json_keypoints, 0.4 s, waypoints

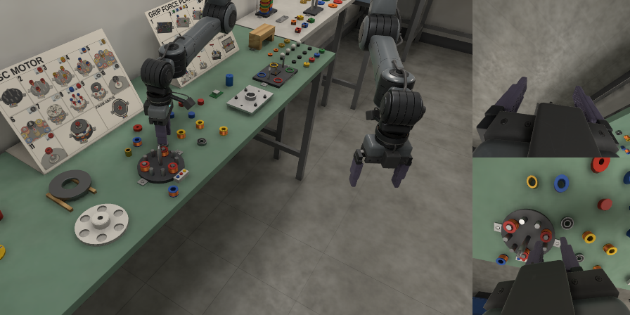R 321 -382 75, 0 0 -100, -100 9 0, 36. L 570 168 146, 0 0 -100, 0 -100 0, 94. Base. Camera 1244 -185 788, -76 2 -65, 0 100 3
{"right": {"points": [321.4, -381.8, 195.3, 349.5, -384.9, 75.4, 293.5, -379.9, 75.3]}, "left": {"points": [569.8, 168.4, 265.6, 569.7, 111.3, 145.6, 569.7, 225.3, 145.5]}, "base": [0.0, 0.0, 0.000]}

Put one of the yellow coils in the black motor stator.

{"right": {"points": [235.1, -345.7, 186.1, 264.1, -358.0, 66.2, 206.6, -334.3, 66.0]}, "left": {"points": [569.9, 168.6, 265.7, 569.9, 111.6, 145.7, 569.9, 225.6, 145.7]}, "base": [-0.2, -0.1, 0.000]}
